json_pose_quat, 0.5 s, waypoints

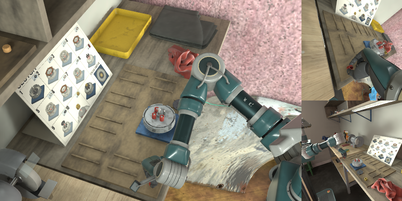R 458 -67 39, 0 0 -100, 71 -71 0, 4, tips 15 33 124, 16 60 126, 6 44 70, -10 40 62, -21 39 56. Base. Camera 246 503 1084, 24 -64 -73, -94 -35 0
{"arm": {"position": [0.458, -0.067, 0.039], "rotation": [0.001, 0.924, 0.381, -0.002], "gripper": 0.004, "thumb": [0.015, 0.033, 0.124], "index": [0.016, 0.060, 0.126], "middle": [0.006, 0.044, 0.070], "ring": [-0.010, 0.040, 0.062], "little": [-0.021, 0.039, 0.056]}, "base": [0.000, 0.000, 0.000]}

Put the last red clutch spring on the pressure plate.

{"arm": {"position": [0.458, -0.068, 0.066], "gripper": 0.000, "thumb": [0.016, 0.039, 0.123], "index": [0.017, 0.053, 0.124], "middle": [0.006, 0.044, 0.069], "ring": [-0.010, 0.041, 0.061], "little": [-0.021, 0.040, 0.055]}}
